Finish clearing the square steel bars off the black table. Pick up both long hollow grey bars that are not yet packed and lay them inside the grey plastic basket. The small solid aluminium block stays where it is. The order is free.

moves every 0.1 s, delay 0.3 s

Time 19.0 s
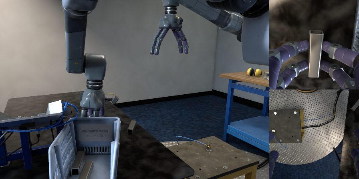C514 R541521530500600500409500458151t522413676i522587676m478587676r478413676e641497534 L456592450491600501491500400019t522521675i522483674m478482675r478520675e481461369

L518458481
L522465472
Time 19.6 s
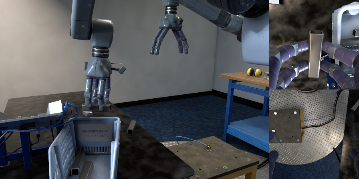C514 R541521531500600500409500458151t522413676i522587676m478587676r478413676e641497534 L464563442490600501491500400019t522521675i522483674m478482675r478520675e495435360

L507501448e541486478
L498504449e534492481
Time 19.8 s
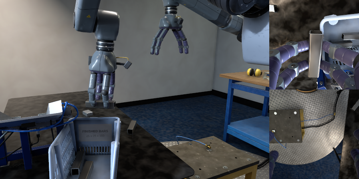C514 R541521530500600500409500458151t522413676i522587676m478587676r478413676e641497534 L470558433490600501491500400019t522521675i522483674m478482675r478520675e505426355

L491506453e526498484
L484506462e515503488
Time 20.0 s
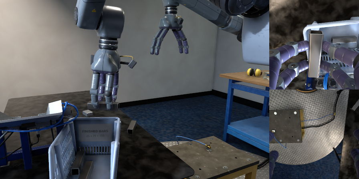C514 R541521530500600500409500458151t522413676i522587676m478587676r478413676e641497534 L473557422491600501490500400019t522521675i522483674m478482675r478520675e514422350

L483506473499500500500e506505492
L488504485
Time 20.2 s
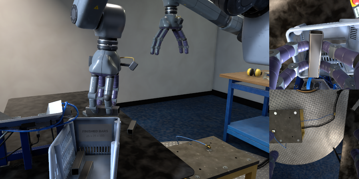C514 R541521530500600500409500458151t522413676i522587676m478587676r478413676e641497534 L473557411491600502490501401019t522521675i522483674m478482675r478520675e522420345

hold
hold
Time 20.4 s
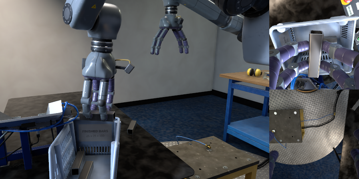C514 R541521530500600500409500458151t522413676i522587676m478587676r478413676e641497534 L470558402491600502490501401019t522521675i522483674m478482675r478520675e526421342

L501502501
hold
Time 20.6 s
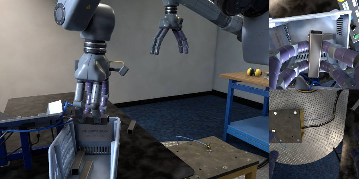C514 R541521530500600500409500458151t522413676i522587676m478587676r478413676e641497534 L467559398491600501490500401019t522521675i522483674m478482675r478520675e527422341

hold
L502515502
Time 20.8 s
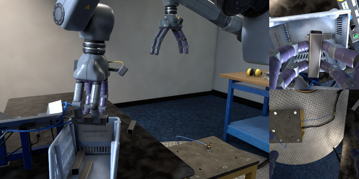C514 R541521530500600500409500458151t522413676i522587676m478587676r478413676e641497534 L467559398491600501490500401019t522521675i522483674m478482675r478520675e527421341

L504527503
L503536503
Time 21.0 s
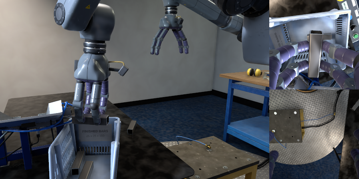C514 R541521530500600500409500458151t522413676i522587676m478587676r478413676e641497534 L467559398491600501490500401019t522521675i522483674m478482675r478520675e526421342

L500539502e471515509
L496540503e469520509
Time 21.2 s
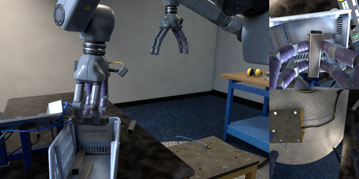C514 R541521530500600500409500458151t522413676i522587676m478587676r478413676e641497534 L467561399491600501490500401019t522521675i522483674m478482675r478520675e525422342

L492537506
L491533506
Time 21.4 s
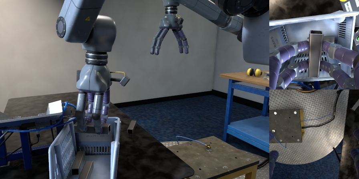C514 R541521530500600500409500458151t522413676i522587676m478587676r478413676e641497534 L468568399491600501490500401019t522521675i522483674m478482675r478520675e519424344

L492529506
L495525504
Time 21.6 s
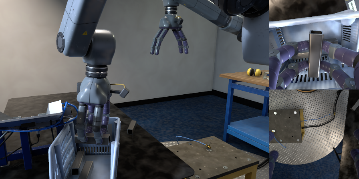C514 R541521531500600500409500458151t522413676i522587676m478587676r478413676e641497534 L467576400491600501490500401019t522521675i522483674m478482675r478520675e512428346

L497521502
L498516501
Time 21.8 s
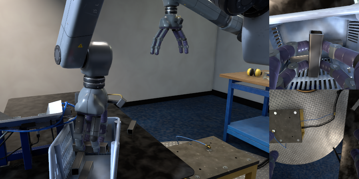C514 R541521530500600500409500458151t522413676i522587676m478587676r478413676e641497534 L465583401491600501490500401019t522521675i522483674m478482675r478520675e505433349

L500513500
hold
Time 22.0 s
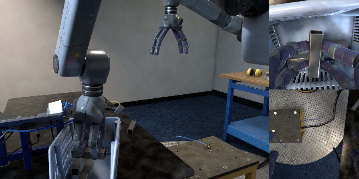C514 R541521530500600500409500458151t522413676i522587676m478587676r478413676e641497534 L463589402491600501490500401019t522521675i522483674m478482675r478520675e501436350

hold
hold
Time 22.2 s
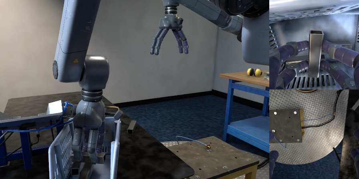C514 R541521530500600500409500458151t522413676i522587676m478587676r478413676e641497534 L463592403491600501490500401019t522521675i522483674m478482675r478520675e499439352

L500502500
L500503500t500482493i500527488m500528488r500470487
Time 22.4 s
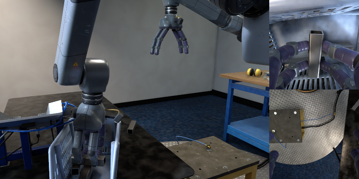C514 R541521530500600500409500458151t522413676i522587676m478587676r478413676e641497534 L463594403491600501490500401019t522521675i522483674m478482675r478520675e498440352

Lt500494498i500510497m500510497r500489497
Lt500501500i500499500m500499500r500501500
Lt500502500i500498500m500498500r500502500
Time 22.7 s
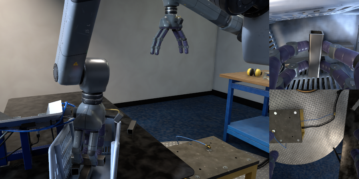C514 R541521530500600500409500458151t522413676i522587676m478587676r478413676e641497534 L463594403491600501490500401019t522521675i522483674m478482675r478520675e498439352

Lt500503500i500497500m500498500r500502500
hold
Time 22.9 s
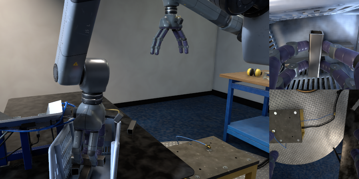C514 R541521530500600500409500458151t522413676i522587676m478587676r478413676e641497534 L463594403491600501490500401021t522523675i522482675m478480675r478521676e498440352

hold
Lt500498499
L500501500
L501492500t500498500
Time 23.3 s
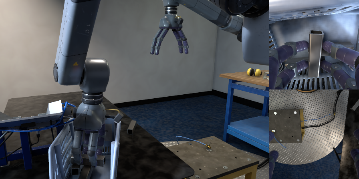C514 R541521530500600500409500458151t522413676i522587676m478587676r478413676e641497534 L463594403491600501490500401027t522525675i522479675m478478675r478523676e498440352

L503481499e516487490
L508469495
L513461492t500501500i500497500m500497500r500502500
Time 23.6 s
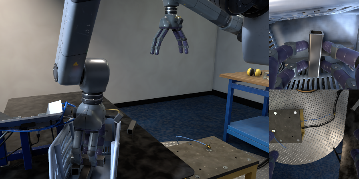C514 R541521530500600500409500458151t522413676i522587676m478587676r478413676e641497534 L463593403491600501490500401026t522524674i522479675m478478675r478523676e498439352

L512455492t500502500i500496500m500496500r500503500
L509453496500501500500t500503501i500496501r500503500e543475485
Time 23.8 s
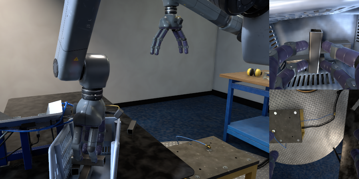C514 R541521530500600500409500458151t522413676i522587676m478587676r478413676e641497534 L463589402491600501490500401025t522523675i522479675m478478675r478523676e501437350

L507457506500506499500i500497501
L507466515500512499500m500499500
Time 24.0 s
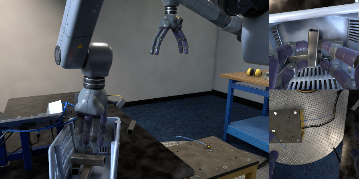C514 R541521530500600500409500458151t522413676i522587676m478587676r478413676e641497534 L466580401491600501490500401025t522523675i522479675m478478675r478523676e509430348

L508478526500516499500
L510488535500518499500i500499500
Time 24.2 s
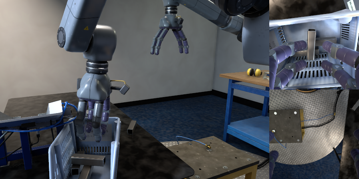C514 R541521530500600500409500458151t522413676i522587676m478587676r478413676e641497534 L468569400490599501489500401030t522525675i522476675m478475676r478525676e518424345

L512495539500519499500m500499500
L513498539500519500500e483509504
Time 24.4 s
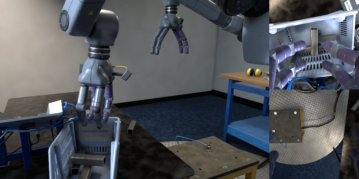C514 R541521530500600500409500458151t522413676i522587676m478587676r478413676e641497534 L469560403490600502481500402032t522526676i522475676m478475676r478526676e524422343

L514501540500518500500e478512505
L513502540500518500500
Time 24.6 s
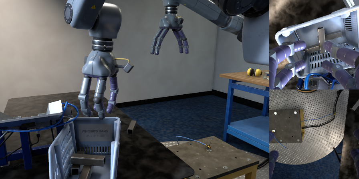C514 R541521530500600500409500458151t522413676i522587676m478587676r478413676e641497534 L471557410491600503468500405033t522526676i522474676m478474676r478526676e523422343

L513504539500519500500
L513505539501519500500
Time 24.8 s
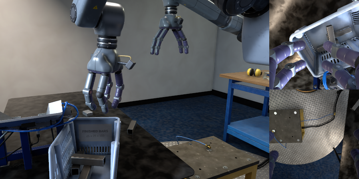C514 R541521531500600500409500458151t522413676i522587676m478587676r478413676e641497534 L474556419492600504454500411033t522526676i522474676m478474676r478526676e520424344

L513507539501518500500
L513508540500518500500
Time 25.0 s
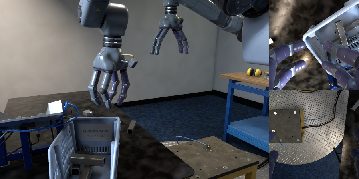C514 R541521530500600500409500458151t522413676i522587676m478587676r478413676e641497534 L477555427492600505443499418033t522526676i522474676m478474676r478526676e514426346

L513509539500518500500
L513511539500519500500
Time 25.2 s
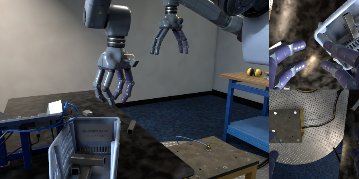C514 R541521530500600500409500458151t522413676i522587676m478587676r478413676e641497534 L480556436493600506431500427033t522526676i522474676m478474676r478526676e508430349

L512513538500519500500
L512515537501518500500
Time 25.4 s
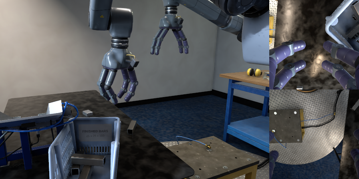C514 R541521530500600500409500458151t522413676i522587676m478587676r478413676e641497534 L483557445494600507422500437033t522526676i522474676m478474676r478526676e501434352

L512518537501518500500
L512521535500518500500
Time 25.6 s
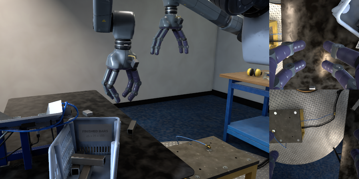C514 R541521530500600500409500458151t522413676i522587676m478587676r478413676e641497534 L485559453495600507414500449033t522526676i522474676m478474676r478526676e494441357

L511525532500518500500
L510529529501518501500
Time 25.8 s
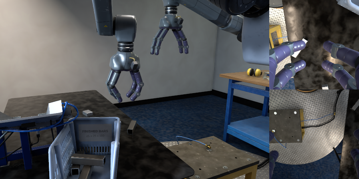C514 R541521530500600500409500458151t522413676i522587676m478587676r478413676e641497534 L488561461497600508408500462033t522526676i522474676m478474676r478526676e488449361

L509534524501518501500
L506536518501518501500
